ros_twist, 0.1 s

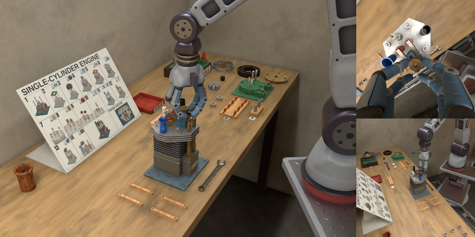R 679 -157 234, 0 0 -100, -94 -33 0, 24, tips 18 -20 146, 18 20 147, -18 14 145, -18 -14 145. Base. Camera 755 753 761, -5 -85 -52, -100 6 0

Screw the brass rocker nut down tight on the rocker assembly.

twist: {linear: {x: 0.019, y: 0.001, z: 0.000}, angular: {x: 0.00, y: 0.00, z: -1.17}}
gripper: {position: 0.009}
thumb: {thumb_x: 0.000, thumb_y: 0.000, thumb_z: 0.000}
index: {index_x: 0.000, index_y: 0.000, index_z: 0.000}
middle: {middle_x: 0.000, middle_y: 0.009, middle_z: 0.008}
ring: {ring_x: 0.000, ring_y: 0.000, ring_z: 0.000}
cmd_vel: {linear: {x: 0.000, y: 0.000}, angular: {z: 0.00}}
